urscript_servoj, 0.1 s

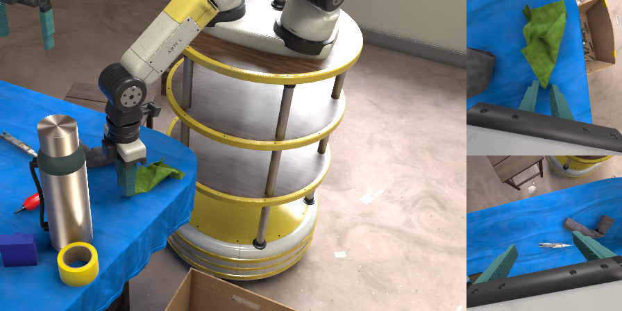R joints 26 24 -2 97 -9 55 -23, 538 -425 244, 0 0 -100, 0 100 0, 110. L joints -18 65 6 71 -19 49 -2, 681 -92 36, 0 0 -100, 58 81 0, 24. Camera 1474 379 910, -74 -21 -64, -36 93 10
servoj([0.4602, 0.4252, -0.0362, 1.6909, -0.1532, 0.9537, -0.4091]) # right
rq_move(0) # right
servoj([-0.3120, 1.1386, 0.1090, 1.2403, -0.3328, 0.8466, -0.0278]) # left
rq_move(199) # left

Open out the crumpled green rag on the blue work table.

servoj([-0.3122, 1.0756, 0.1279, 1.3013, -0.3477, 0.8570, -0.0782]) # left
